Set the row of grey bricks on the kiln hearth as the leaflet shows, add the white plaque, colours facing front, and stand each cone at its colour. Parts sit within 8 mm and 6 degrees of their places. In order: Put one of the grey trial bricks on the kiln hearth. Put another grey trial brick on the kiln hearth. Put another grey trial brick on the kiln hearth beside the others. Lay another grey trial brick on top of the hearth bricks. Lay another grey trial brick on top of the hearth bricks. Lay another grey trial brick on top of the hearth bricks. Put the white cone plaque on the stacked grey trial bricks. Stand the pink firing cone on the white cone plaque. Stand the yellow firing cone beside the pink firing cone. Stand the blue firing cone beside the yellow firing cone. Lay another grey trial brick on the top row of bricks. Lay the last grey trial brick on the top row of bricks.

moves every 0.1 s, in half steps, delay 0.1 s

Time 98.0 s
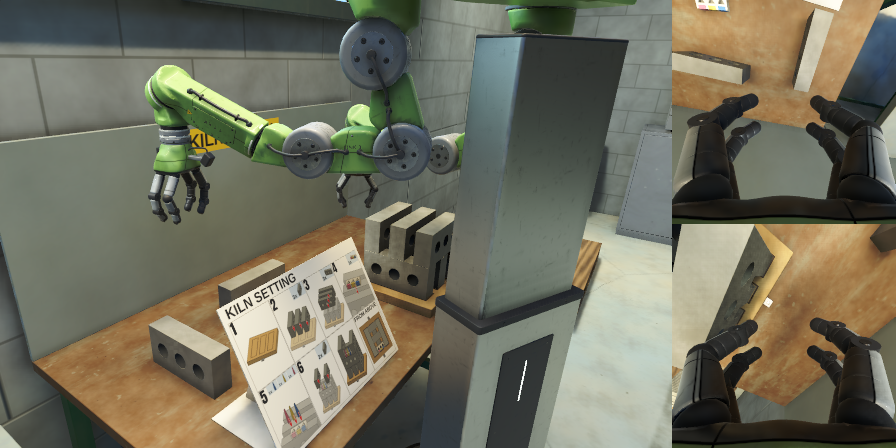C521 R515609587500600501400500496058t518463647i518537647m482537647r482464646e573558535 L419581477499600500461500408057t519536646i518463647m482464647r482536647e490543463

B502475562
B502473567
B502471572
B502469577
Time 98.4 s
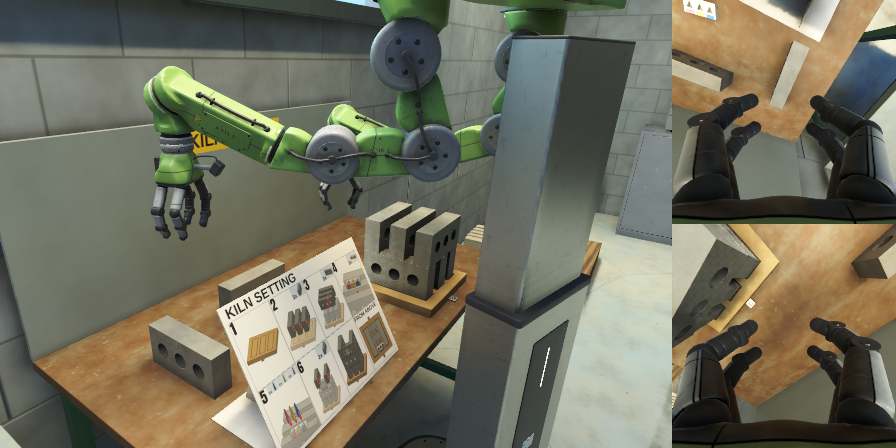C521 R500609579500600501403500475058t518463647i518537647m482537647r482464646e567558541 L430581451499600500482500402057t519536646i518463647m482464647r482536647e503543452

B503468580
B503467582
B503467582
B503467583
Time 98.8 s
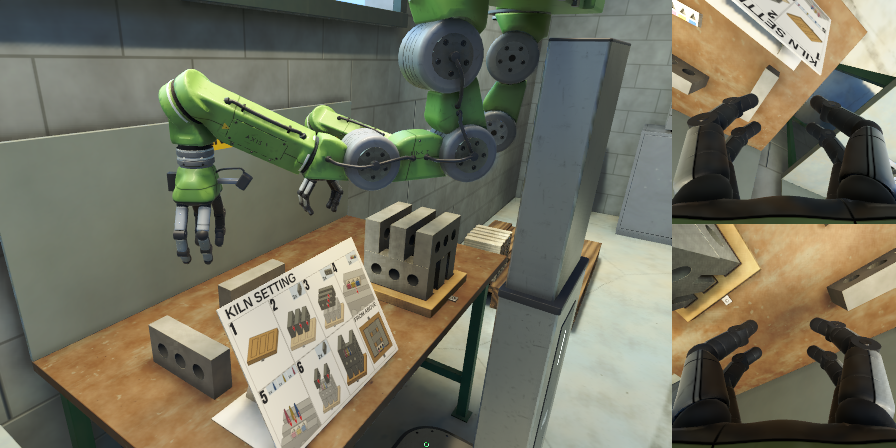C521 R485609567500600501412500452058t518463647i518537647m482537647r482464646e559558546 L448581426499600500506500400057t519536646i518463647m482464647r482536647e519543445

B503468581
B502468579
B502469576
B502471571
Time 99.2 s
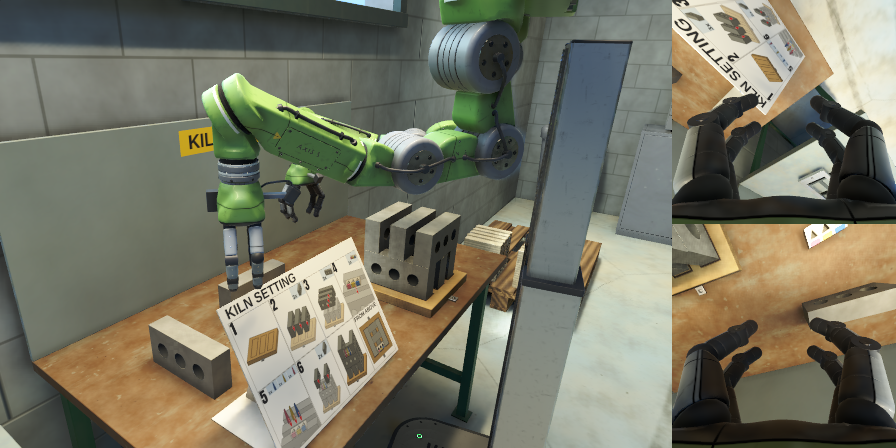C521 R474609552499600501426500433058t518463647i518537647m482537647r482464646e551558549 L471581407500600499530500404057t519536646i518463647m482464647r482536647e535543441

B502474566
B502476560
B501479553
B501482546
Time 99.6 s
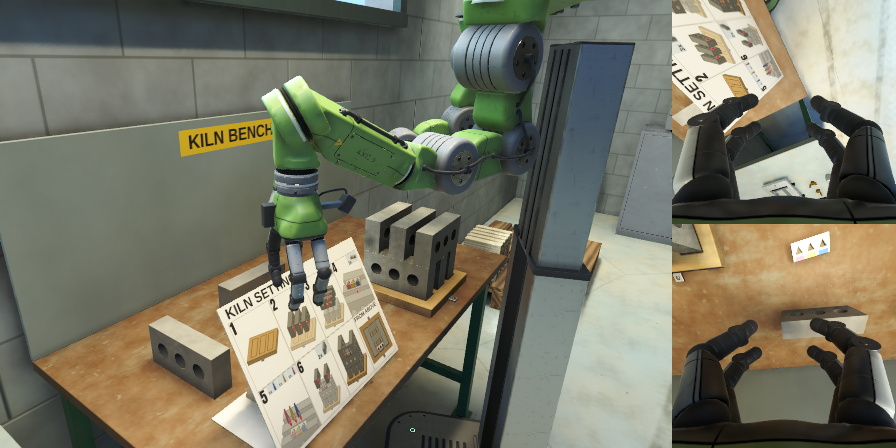C521 R468609541499600501438500422058t518463647i518537647m482537647r482464646e545558550 L489581397500600499545500411057t519536646i518463647m482464647r482536647e546543441

B501485537
B500488528
B500492519
B500496510
